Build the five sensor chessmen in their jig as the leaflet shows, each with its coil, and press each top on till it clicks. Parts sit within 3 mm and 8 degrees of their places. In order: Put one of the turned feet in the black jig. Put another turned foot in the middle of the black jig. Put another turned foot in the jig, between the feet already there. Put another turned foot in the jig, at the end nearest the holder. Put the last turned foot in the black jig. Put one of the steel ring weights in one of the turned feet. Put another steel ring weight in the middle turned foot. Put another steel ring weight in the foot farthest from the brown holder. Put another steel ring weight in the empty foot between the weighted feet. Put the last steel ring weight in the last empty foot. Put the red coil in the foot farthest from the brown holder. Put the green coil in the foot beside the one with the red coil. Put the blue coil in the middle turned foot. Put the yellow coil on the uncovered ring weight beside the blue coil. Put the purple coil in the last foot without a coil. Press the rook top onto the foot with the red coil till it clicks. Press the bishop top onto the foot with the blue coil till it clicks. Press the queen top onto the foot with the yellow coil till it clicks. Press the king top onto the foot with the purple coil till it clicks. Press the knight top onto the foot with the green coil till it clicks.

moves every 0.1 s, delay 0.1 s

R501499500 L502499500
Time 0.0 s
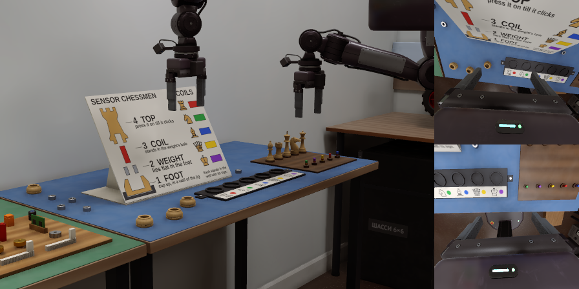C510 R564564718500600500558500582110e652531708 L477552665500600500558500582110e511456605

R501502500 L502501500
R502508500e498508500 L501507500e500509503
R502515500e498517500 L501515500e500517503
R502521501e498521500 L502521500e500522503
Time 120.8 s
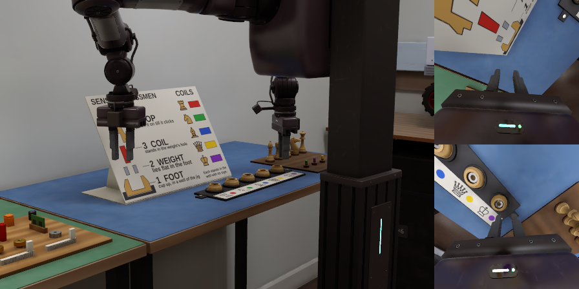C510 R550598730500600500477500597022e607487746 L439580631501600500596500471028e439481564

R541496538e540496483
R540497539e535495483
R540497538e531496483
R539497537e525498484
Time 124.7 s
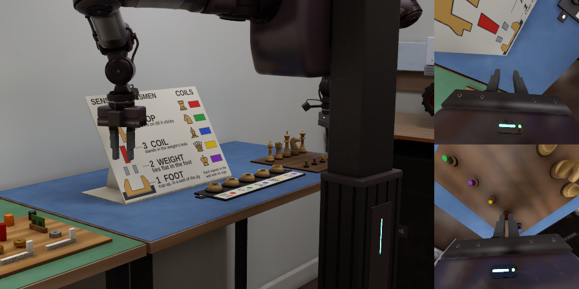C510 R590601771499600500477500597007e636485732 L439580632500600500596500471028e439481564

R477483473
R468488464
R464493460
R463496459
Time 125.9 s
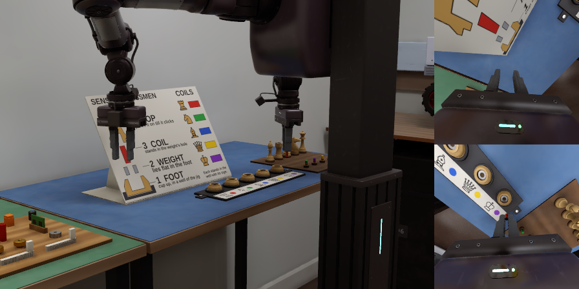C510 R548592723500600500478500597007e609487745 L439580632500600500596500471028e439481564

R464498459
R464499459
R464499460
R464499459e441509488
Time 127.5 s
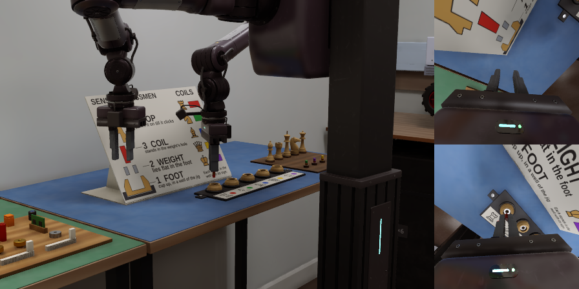C510 R494594665500600500478500597007e532495720 L439580631501600500596500471028e439481564

R501500500
hold
hold
hold
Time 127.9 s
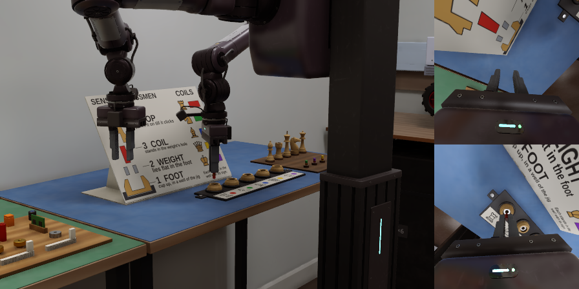C510 R494595665500600500478500597007e532495720 L439580631501600500596500471028e439481564

hold
hold
R502499500
R502499501
R502500501
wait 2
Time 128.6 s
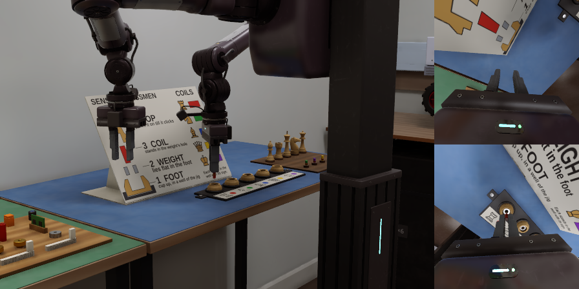C510 R495595665500600500477500597007e532495721 L439580631501600500596500471028e439481564

hold
R501505500
R501511500
R501511500
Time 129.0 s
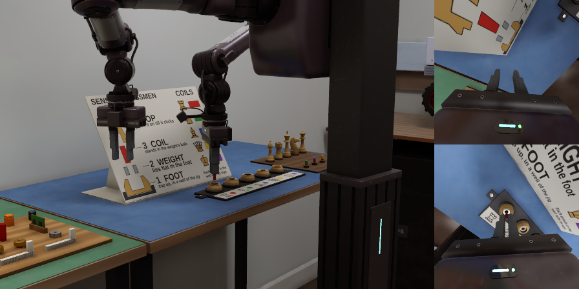C510 R495596665500600500478500597007e532496720 L439580631501600500596500471028e439481564

R501509501
R502508500
R502507499
R501505500
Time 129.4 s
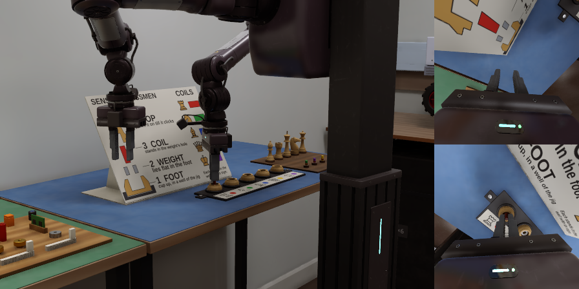C510 R495601665500600500478500597007e532499720 L439580631501600500596500471028e439481564

R501503500
hold
R501500500
hold
hold
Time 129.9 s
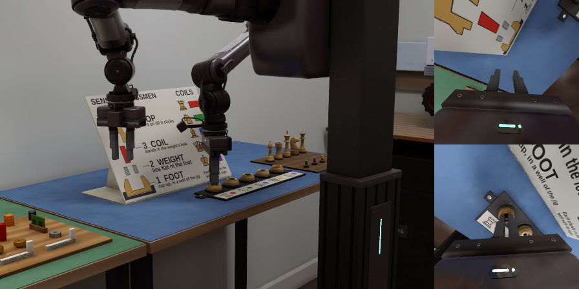C510 R495602665500600500477500597007e532500719 L439580631501600500596500471028e439481564

R502499500500500500510
hold
R501499500
hold
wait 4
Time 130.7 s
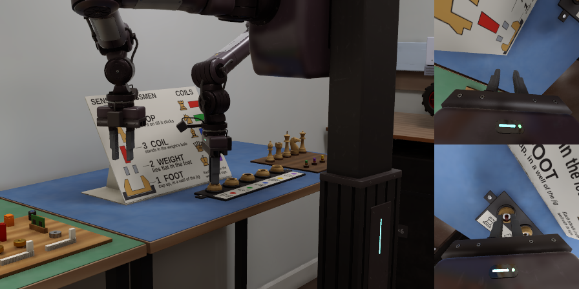C510 R495602665500600500477500597017e532500719 L439580631501600500596500471028e439481564

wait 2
R501495500
R503490501500500500505
R508488507
R515487515e511488516
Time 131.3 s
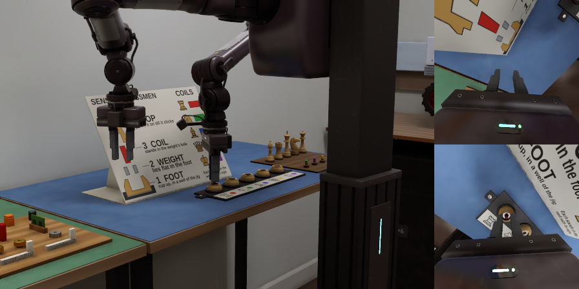C510 R495600665500600500477500597017e533499720 L439580631501600500596500471028e439481564

R526489526e520486524
R534492534e531488531
R538496538e538490532
R539498539e542491530
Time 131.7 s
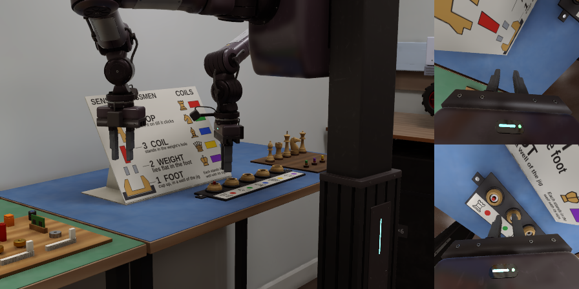C510 R505596676500600500478500597022e542493731 L439580631501600500596500471028e439481564

R539498539e545489527
R539499539e548487524
R538499539
R538499538
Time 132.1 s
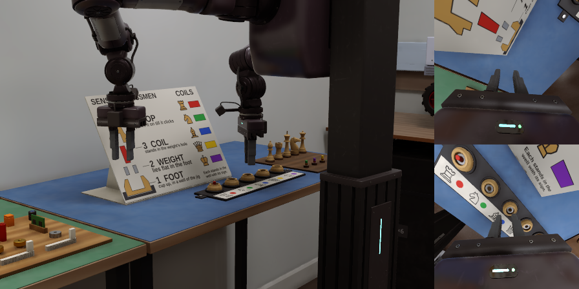C510 R522595694500600500478500597022e563488743 L439580631501600500596500471028e439481564

R539499539
R539500539e564499505
R539500539e568504499
R540500539e565503492
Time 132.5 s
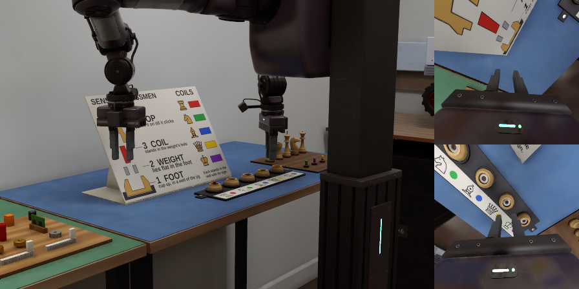C510 R538595711500600500477500597022e590485748 L439580631501600500596500471028e439481564

R538499539e560502487
R538500538e554502483
R536501537e543498483
R532502533
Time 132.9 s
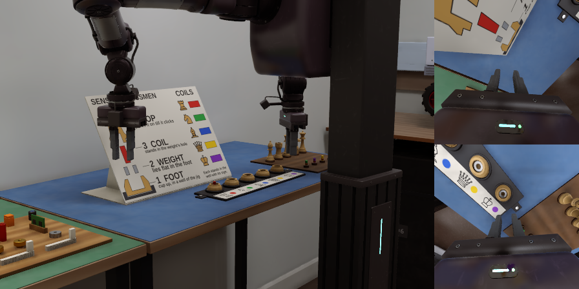C510 R556595729500600500477500597022e618486742 L439580631500600500596500471028e439481564

R525504526
R518506517
R509507508
R502506502
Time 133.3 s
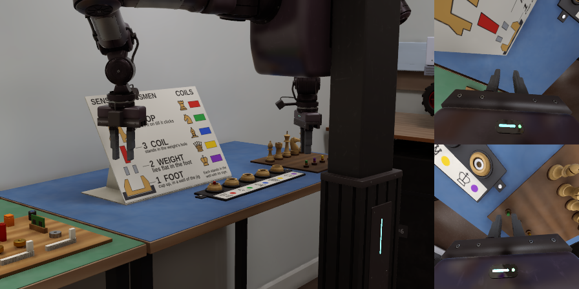C510 R567597741500600500477500597022e629486737 L439580632500600500596500471028e439481564

R500503499
R501501499
hold
hold
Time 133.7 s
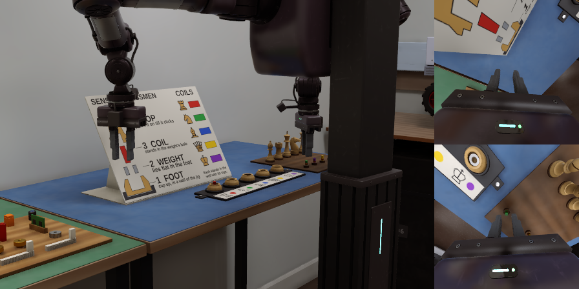C510 R567599742500600500477500597022e628486737 L439580632500600500596500471028e439481564

hold
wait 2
R499499499
hold
hold
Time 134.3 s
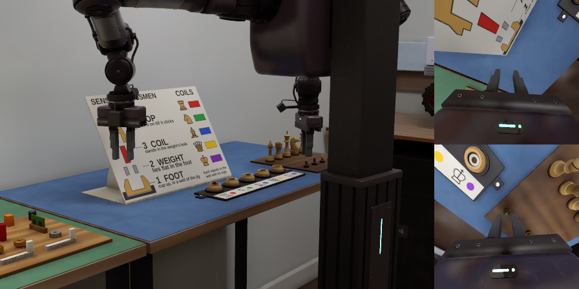C510 R567599742500600500478500597022e628486737 L439580632500600500596500471028e439481564

hold
R499504499
R498509499
R499511500
R500510499500500500478
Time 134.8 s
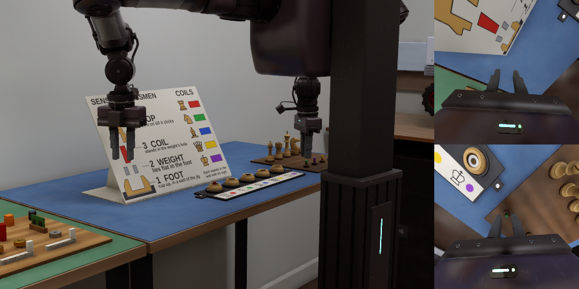C510 R567601742500600500477500597022e626487738 L439580631500600500596500471028e439481564

R500506499
R501502499
R501500499
hold
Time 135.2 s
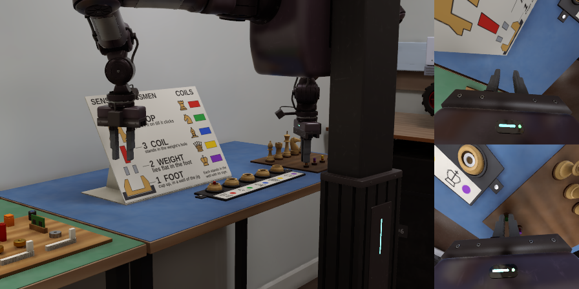C510 R566604742500600500477500597007e625488739 L439580632500600500596500471028e439481564

hold
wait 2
R501492499
R500484498
R495483493
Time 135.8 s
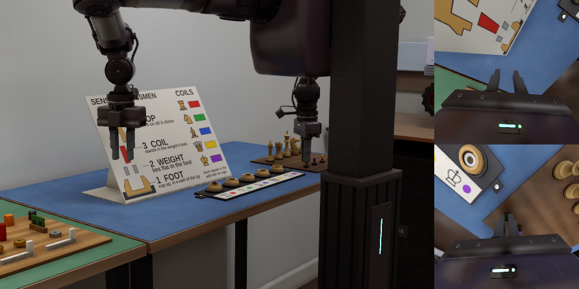C510 R566603741500600500477500597007e626487739 L439580632500600500596500471028e439481564

R487485486
R477488476
R469491468
R466493464
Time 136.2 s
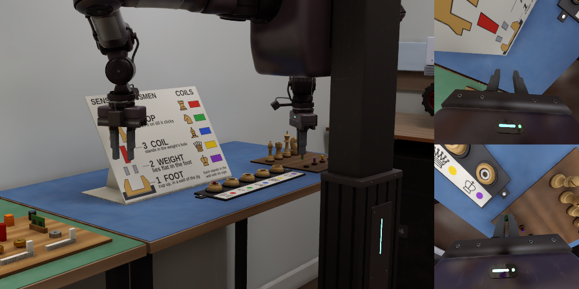C510 R561596735500600500478500597007e623487740 L439580632500600500596500471028e439481564

R465494463e454504516
R465496463
R466497463
R466497462
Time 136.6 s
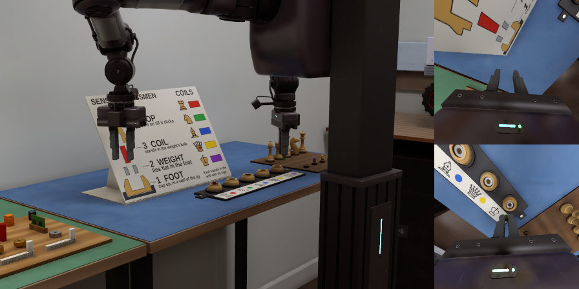C510 R545594719500600500478500597007e604489746 L439580631501600500596500471028e439481564

R466496463
R466496464e445508496
R465497464e444506492
R465497463e447507488
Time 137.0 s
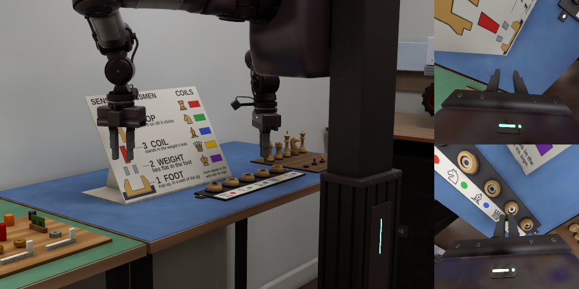C510 R529592703500600500478500597007e580493747 L439580631500600500596500471028e439481564

R467498464e449506483
R469499466e451498481
R473500470e458496481
R479502478e471501484
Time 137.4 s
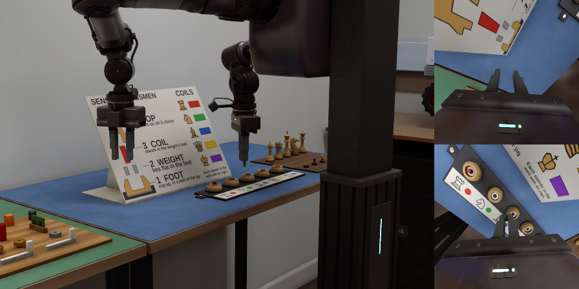C510 R514592687501600500478500597007e556495739 L439580631500600500596500471028e439481564

R486504485e481504487
R494506492
R500507498
hold
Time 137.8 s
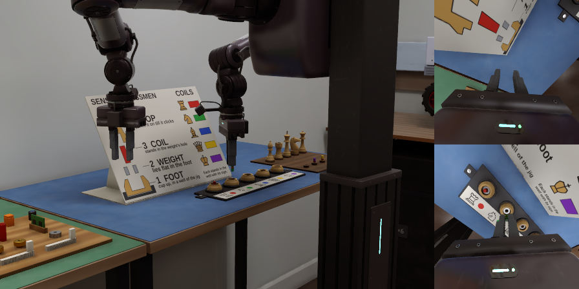C510 R506594679501600500478500597007e547496734 L439580631501600500596500471028e439481564

hold
R501500500
hold
hold
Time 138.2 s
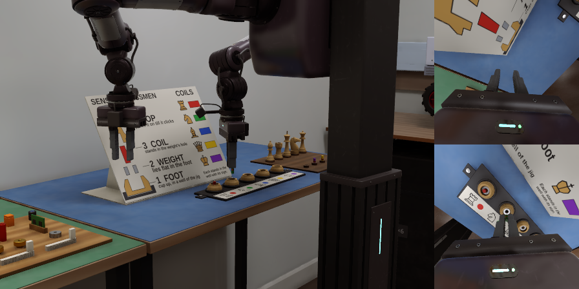C510 R506595679500600500478500597007e547497733 L439580631501600500596500471028e439481564

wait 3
R502499500
hold
hold
R501506501
R500511501
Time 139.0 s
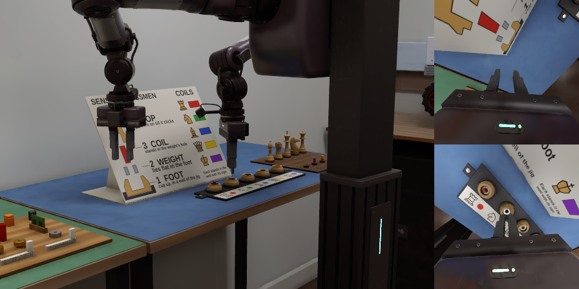C510 R507595679500600500477500597007e547497734 L439580631501600500596500471028e439481564

R500512500
R501510500
R501508500
R501506500
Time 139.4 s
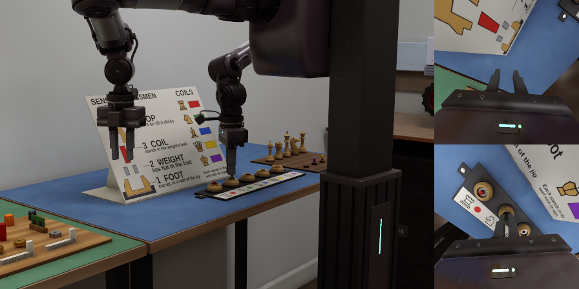C510 R506600680500600500478500597007e547500733 L439580631501600500596500471028e439481564

R502505500
R502503499
R501501499
R501500500
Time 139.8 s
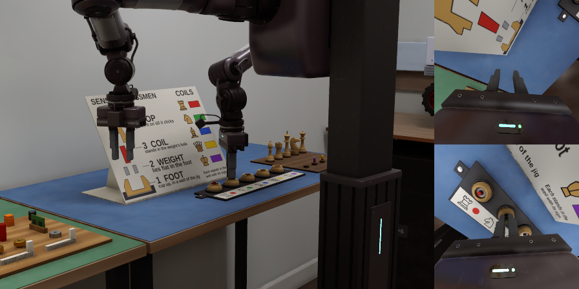C510 R506602680500600500478500597007e547501732 L439580631501600500596500471028e439481564

hold
hold
R501499500500500500510
hold
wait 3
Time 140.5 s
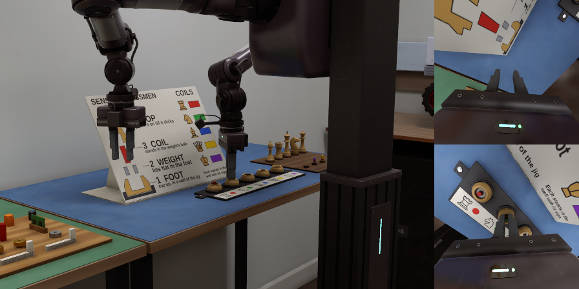C510 R506603680500600500478500597007e547501732 L439580631501600500596500471028e439481564

hold
hold
hold
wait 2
R501495500
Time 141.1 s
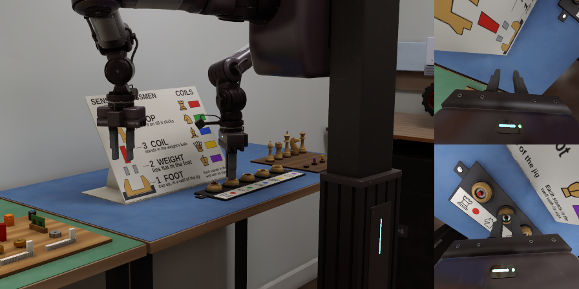C510 R506603680500600500478500597017e547501732 L439580631501600500596500471028e439481564

R503490501500500501505
R508487506
R515487514
R524490525
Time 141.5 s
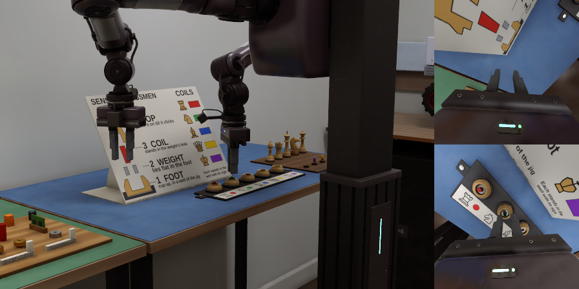C510 R508598682500600500477500597017e549499734 L439580631501600500596500471028e439481564

R532493533e537485522
R536496537
R536497538
R537498539
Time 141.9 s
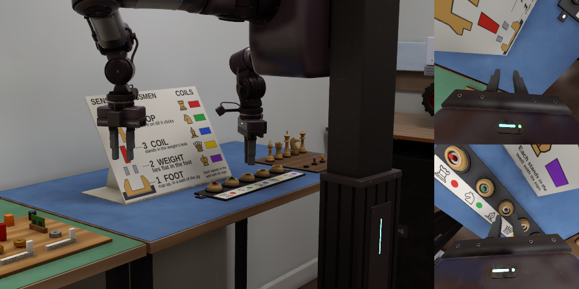C510 R522596697499600500478500597022e565493743 L439580632501600500596500471028e439481564

R537499538
R537500538e551488504
R536500538e550488500
R536499538e552490496
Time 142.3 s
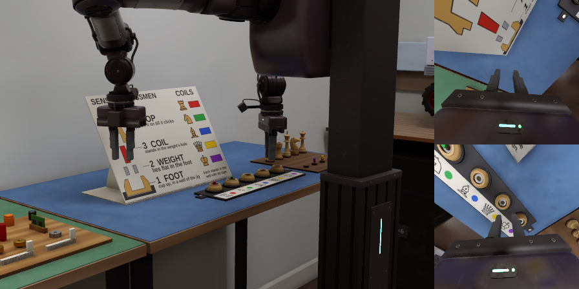C510 R538595714499600500477500597022e589488748 L439580631501600500596500471028e439481564

R537499538e551496490
R537499538e550500486
R537500538
R537499539
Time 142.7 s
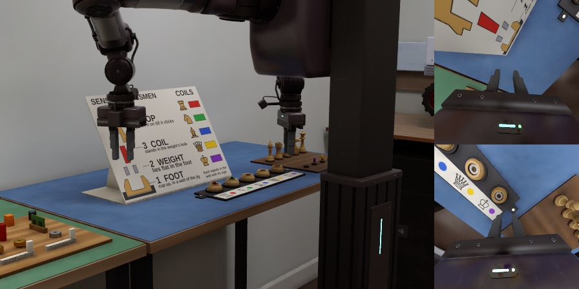C510 R554595731499600500477500597022e614486744 L439580631501600500596500471028e439481564

R536499538
R536499538
R536499538
R536499538
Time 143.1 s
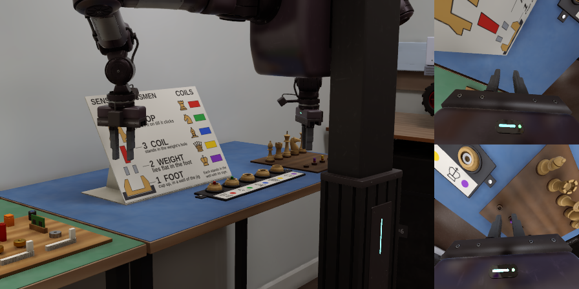C510 R570595749499600500477500597022e630485736 L439580632500600500596500471028e439481564

R536499538
R536500537
R535500537
R533500535
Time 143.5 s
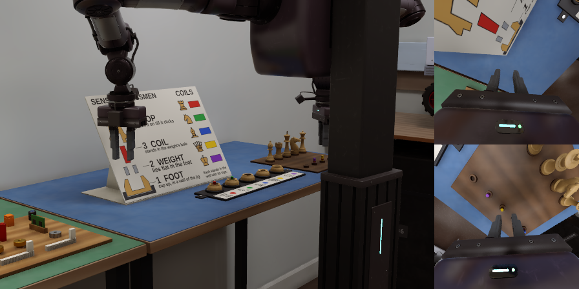C510 R586595766499600500477500597022e637485731 L439580632500600500596500471028e439481564

R530502531
R523504523
R515505516
R508506508
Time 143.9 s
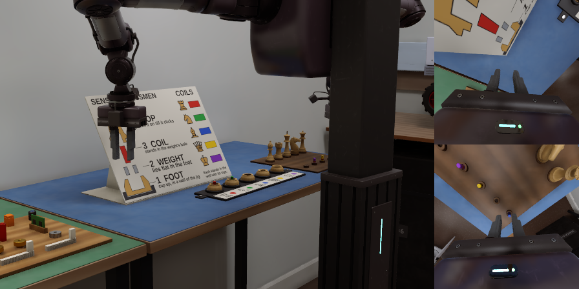C510 R598597779499600500477500597022e637485731 L439580632500600500596500471028e439481564

R502506501
R500503499
hold
hold
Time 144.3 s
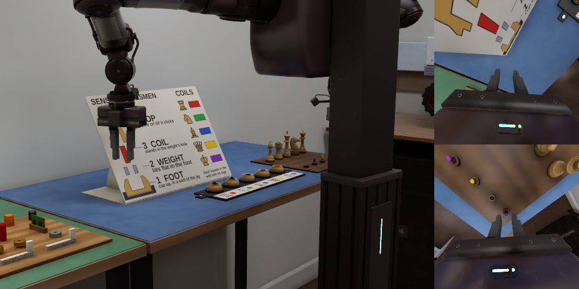C510 R599599781500600500477500597022e636485732 L439580632500600500596500471028e439481564

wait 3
R500499498
R499499498
R499499498
hold
hold
